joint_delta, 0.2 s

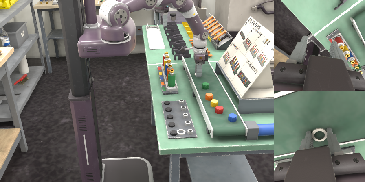R joints -29 74 12 61 0 33 35, 488 54 928, 0 0 -100, -9 -100 0, 36. L joints 40 20 28 108 0 24 0, 321 410 1111, 1 1 -100, 64 -77 0, 57. Torso joints 914. Base. Camera 112 -1519 1683, 2 88 -47, 100 -4 -4

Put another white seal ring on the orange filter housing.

R501495500503500505499465 L500499500501500500500500 B500500500
